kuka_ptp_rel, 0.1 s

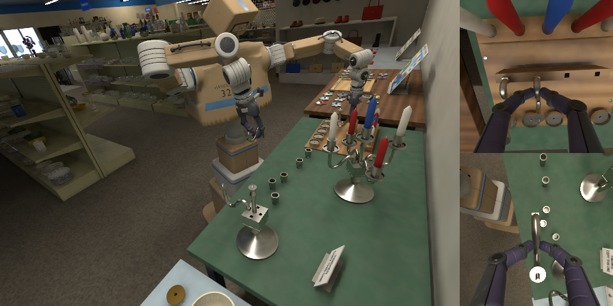R joints 119 26 -101 100 -72 30 159, 387 -134 264, -4 25 -97, 98 18 0, 6, tips 0 -11 145, 0 11 146. L joints 112 70 -128 90 -71 7 -138, 339 532 84, 0 0 -100, 40 -92 0, 5, tips 0 12 145, 0 -9 146. Torso joints 484. Base. Camera 970 -549 637, -76 39 -53, 52 84 -12

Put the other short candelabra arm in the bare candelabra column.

R: GRIP(0.0)
L: PTP_REL {A1 0.09, A2 0.01, A3 0.05, A4 0.03, A5 -0.14, A6 0.01, A7 0.01}
L: GRIP(0.0)
